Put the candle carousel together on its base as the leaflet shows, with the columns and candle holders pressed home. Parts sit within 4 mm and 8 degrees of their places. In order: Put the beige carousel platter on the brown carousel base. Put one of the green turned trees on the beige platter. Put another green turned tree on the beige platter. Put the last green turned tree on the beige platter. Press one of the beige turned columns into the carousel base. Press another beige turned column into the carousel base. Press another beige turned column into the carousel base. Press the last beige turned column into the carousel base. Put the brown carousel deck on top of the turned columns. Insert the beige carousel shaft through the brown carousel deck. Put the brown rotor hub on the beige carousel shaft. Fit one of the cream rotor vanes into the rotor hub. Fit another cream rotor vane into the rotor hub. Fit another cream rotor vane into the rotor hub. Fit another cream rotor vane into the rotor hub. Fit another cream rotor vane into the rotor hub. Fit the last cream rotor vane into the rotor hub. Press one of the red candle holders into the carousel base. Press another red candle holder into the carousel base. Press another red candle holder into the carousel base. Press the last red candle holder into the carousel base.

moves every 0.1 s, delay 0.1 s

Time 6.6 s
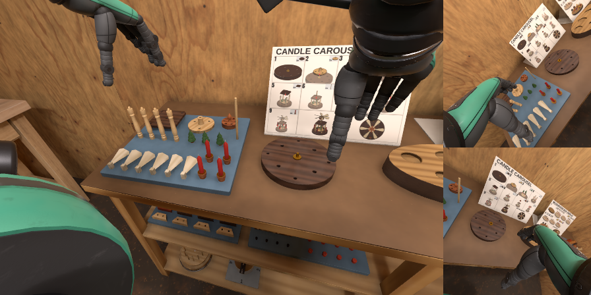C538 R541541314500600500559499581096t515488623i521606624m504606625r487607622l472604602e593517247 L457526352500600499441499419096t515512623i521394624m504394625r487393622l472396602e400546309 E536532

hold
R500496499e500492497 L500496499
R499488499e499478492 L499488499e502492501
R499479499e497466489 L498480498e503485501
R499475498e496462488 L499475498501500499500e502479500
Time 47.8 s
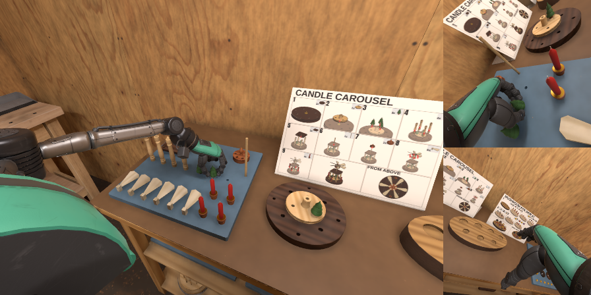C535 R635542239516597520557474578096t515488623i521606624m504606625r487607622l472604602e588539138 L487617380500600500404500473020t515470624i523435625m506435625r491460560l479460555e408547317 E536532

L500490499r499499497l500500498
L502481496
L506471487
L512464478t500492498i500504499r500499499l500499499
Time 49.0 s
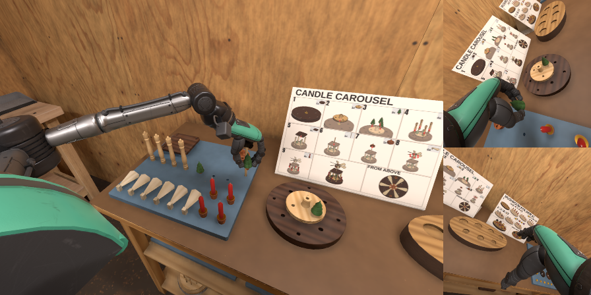C535 R635542239516597520557474578096t515488623i521606624m504606625r487607622l472604602e588539139 L520589356500600501404500473019t515470624i524436625m506436625r490458556l478458551e419548325 E536532

L557524492t501488497i499506498
L555527493t501487496i499507498m499507497
L549527493t502486496
L542523493
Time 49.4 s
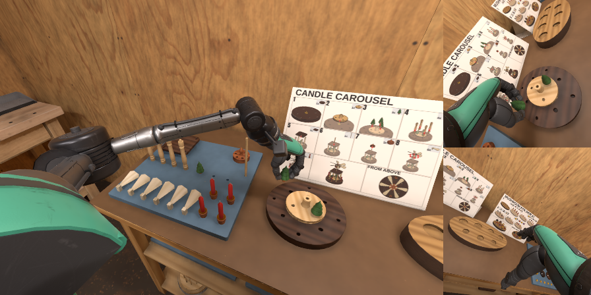C535 R635542239516597520557474578096t515488623i521606624m504606625r487607622l472604602e588539138 L544599353499600501404499473019t515470624i524437625m506436625r490457556l478458551e440558331 E536532

L531517493502499499500
L521511494
L510506497e509500501
L503502500500500500500t501491498i499505499m501505499
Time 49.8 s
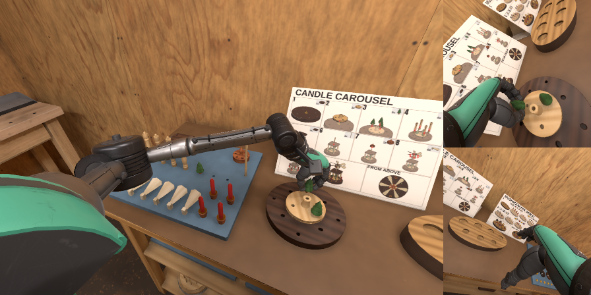C535 R635542239516597520557474578096t515488623i521606624m504606625r487607622l472604602e588539138 L556606350500600502404500472019t515470624i524436625m506436625r490457556l478458551e449561331 E536532

hold
hold
L499504500497500501500i499505498
L498508501495500502500
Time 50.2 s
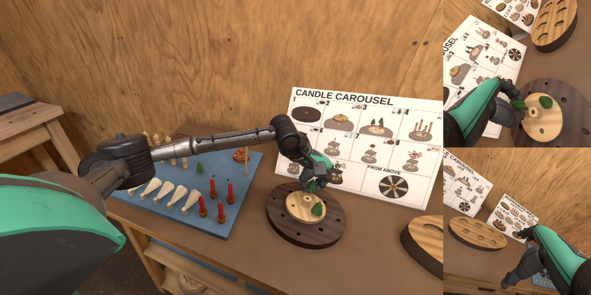C535 R635542239516597520557474578096t515488623i521606624m504606625r487607622l472604602e588539138 L557606350499600502404500472019t515471624i524436626m507436626r490457556l478458551e450560331 E536532

L499508501
L499507500499500501500
L499506500
L500506500
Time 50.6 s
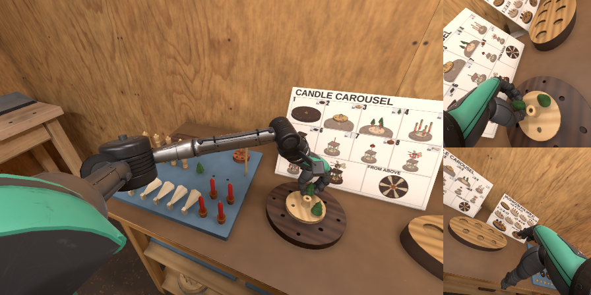C535 R635542239516597520557474578096t515488623i521606624m504606625r487607622l472604602e588539138 L556609350497600497404497472019t515471624i524437625m507436626r490457556l478458551e451561331 E536532

Lt501489497m499505498
Lt501488497i499505499
hold
L499500500t501490497
